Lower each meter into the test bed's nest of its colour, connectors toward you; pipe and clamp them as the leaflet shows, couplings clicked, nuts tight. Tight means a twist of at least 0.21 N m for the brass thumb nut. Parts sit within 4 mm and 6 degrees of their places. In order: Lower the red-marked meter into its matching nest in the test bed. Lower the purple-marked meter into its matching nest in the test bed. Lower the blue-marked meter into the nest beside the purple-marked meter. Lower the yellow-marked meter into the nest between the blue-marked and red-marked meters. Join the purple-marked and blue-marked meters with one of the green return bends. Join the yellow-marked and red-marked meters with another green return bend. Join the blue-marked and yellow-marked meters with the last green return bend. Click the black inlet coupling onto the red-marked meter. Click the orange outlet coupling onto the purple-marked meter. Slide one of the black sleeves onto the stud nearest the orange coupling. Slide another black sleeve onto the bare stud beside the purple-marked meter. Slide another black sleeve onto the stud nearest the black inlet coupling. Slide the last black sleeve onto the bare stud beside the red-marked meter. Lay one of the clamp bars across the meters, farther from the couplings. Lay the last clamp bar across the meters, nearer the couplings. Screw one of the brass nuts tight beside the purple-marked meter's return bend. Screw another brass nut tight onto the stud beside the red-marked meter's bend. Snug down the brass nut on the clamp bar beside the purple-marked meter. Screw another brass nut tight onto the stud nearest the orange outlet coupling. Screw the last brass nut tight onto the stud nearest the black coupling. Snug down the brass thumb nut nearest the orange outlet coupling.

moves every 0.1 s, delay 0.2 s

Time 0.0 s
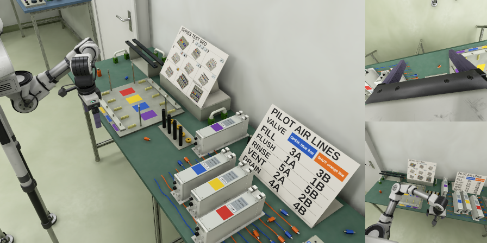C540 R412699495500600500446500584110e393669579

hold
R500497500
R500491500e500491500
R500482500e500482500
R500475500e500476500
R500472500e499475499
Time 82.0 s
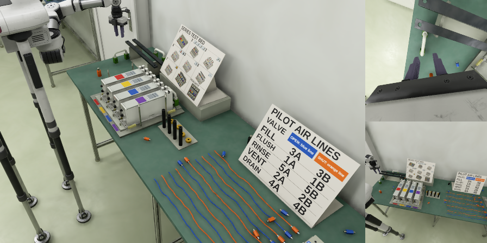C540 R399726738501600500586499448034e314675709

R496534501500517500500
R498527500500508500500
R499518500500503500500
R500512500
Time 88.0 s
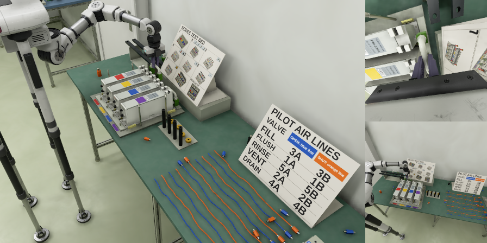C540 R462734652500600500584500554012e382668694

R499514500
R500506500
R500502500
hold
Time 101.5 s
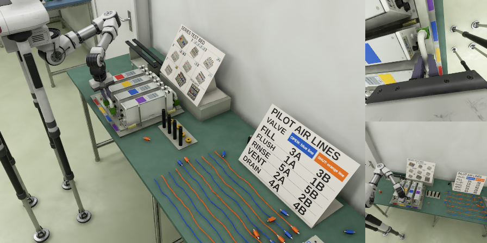C540 R403744591512599507416514447012e402674677

R501505500
R500506500
R500506500
R500506500
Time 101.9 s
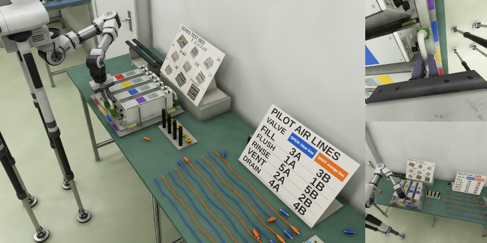C540 R403746591512599507417514447012e403675676

R500505500
R500505500
R500505500
R500505500
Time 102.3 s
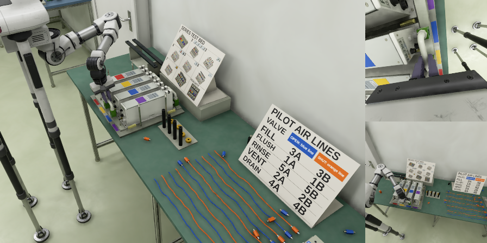C540 R403749591513599507417514447012e403676676

R500504500
R500504500500500500500
hold
hold
R500500500
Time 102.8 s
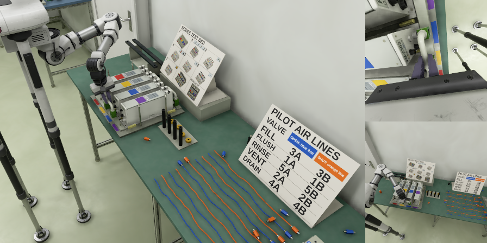C540 R403750591513599508417515447012e404676676

hold
hold
hold
R500500500500500500510
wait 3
R500496500
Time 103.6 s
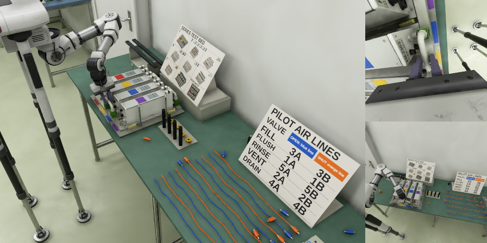C540 R403750591513599508417515447022e404676676

R500486500
R500474501500499500500
R502463502500498500500
R507461508499493500500
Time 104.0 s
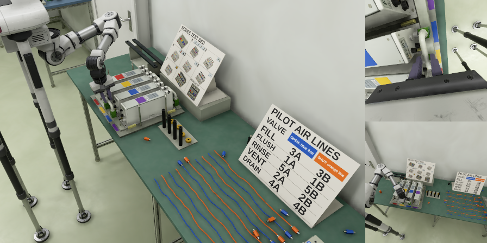C540 R403744591513599507417515447022e402674676

R516469519497483500500
R525480532495473500500
R533489542493464500500
R538493548493459500500e461508535
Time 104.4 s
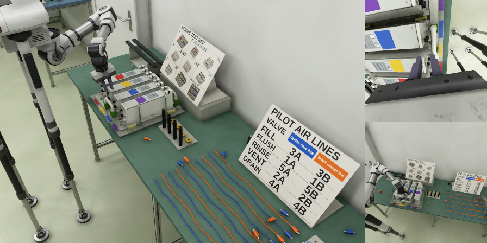C540 R409731598511599506430512429022e393669685

R540494550493456500500e464508529
R540494550494456500500e469505522
R540494550494456501500
R540494550494456501500
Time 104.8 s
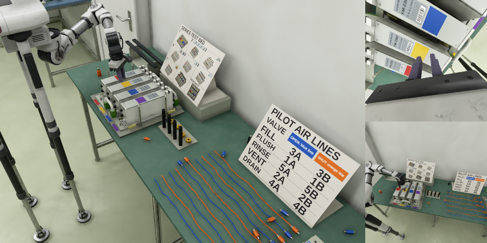C540 R423729616509600502476504403022e381671696

R540494549495456501500
R539494549495457502500
R539493548495458503500
R535495544496461503500
